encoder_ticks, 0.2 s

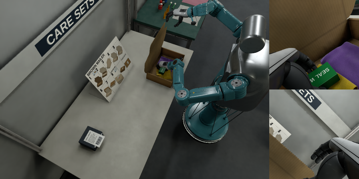R joints 114 22 -69 97 50 -96 66, 595 -76 410, 36 -1 -93, 93 -2 36, 50, tips 15 14 124, 21 80 126, 4 80 125. L joints 73 26 -82 99 29 -68 83, 565 36 38, 6 -22 -97, -100 0 -6, 40, tips 16 -17 124, 21 -73 125, 4 -72 125. Torso joints 257. Base. Camera 378 986 1228, 22 -48 -85, -90 -43 0
3341,2303,1262,3151,2612,956,2795,50,15,14,124,21,80,126,4,80,125,2881,2347,1115,3177,2378,1277,2990,40,16,-17,124,21,-73,125,4,-72,125,257,0,0,2048

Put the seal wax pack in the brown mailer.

3345,2298,1260,3141,2609,962,2793,50,15,15,124,21,79,126,4,79,125,2879,2347,1114,3176,2375,1279,2991,25,16,-33,121,21,-62,123,4,-66,123,257,0,0,2048
